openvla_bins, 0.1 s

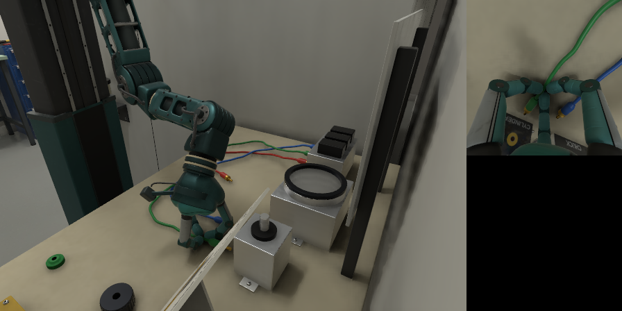R -63 172 584, 2 89 46, 44 -43 79, 8, tips 0 -12 137, 11 7 137, -11 6 138. Base. Camera 429, -1 -88 -48

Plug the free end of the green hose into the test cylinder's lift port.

129 126 125 127 128 128 0 128 134 125 123 125 124 135 125 123 128 128 128
